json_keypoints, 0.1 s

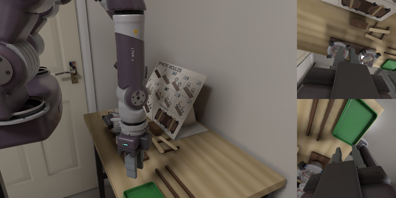R 316 -242 91, 0 0 -100, -72 -70 0, 32. L 451 104 188, -1 0 -100, 13 -99 0, 20. Base. Camera 161 -704 483, 37 86 -35, 92 -40 -1
{"right": {"points": [315.8, -241.6, 211.0, 334.5, -223.7, 91.0, 297.4, -259.8, 91.0]}, "left": {"points": [451.8, 103.9, 307.7, 453.4, 84.4, 187.7, 448.0, 123.9, 187.8]}, "base": [0.0, 0.0, 0.000]}

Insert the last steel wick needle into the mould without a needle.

{"right": {"points": [315.3, -241.4, 210.9, 333.9, -223.6, 90.9, 296.9, -259.7, 90.9]}, "left": {"points": [493.3, 94.1, 303.8, 497.1, 74.8, 183.7, 490.0, 114.0, 183.8]}, "base": [-0.1, 0.1, 0.000]}
